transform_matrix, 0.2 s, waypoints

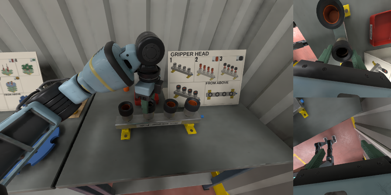R 331 -397 310, 0 0 -100, 0 -100 0, 110. L 495 37 148, 0 -1 -100, 96 -27 0, 56. Base. Head 7 41. Camera 207 10 441, 74 9 -66, 12 -99 0
right matrix: 1.000 0.001 0.000 0.331 0.001 -1.000 0.000 -0.397 0.000 0.000 -1.000 0.310; gripper: 0.110
left matrix: 0.270 0.963 0.001 0.495 0.963 -0.270 -0.008 0.037 -0.008 0.004 -1.000 0.148; gripper: 0.056
base: 0.000 0.000 0.000
head: 0.120 0.722

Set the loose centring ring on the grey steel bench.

left matrix: 0.269 0.963 0.001 0.495 0.963 -0.269 -0.009 0.037 -0.008 0.004 -1.000 0.149; gripper: 0.049
head: 0.118 0.724
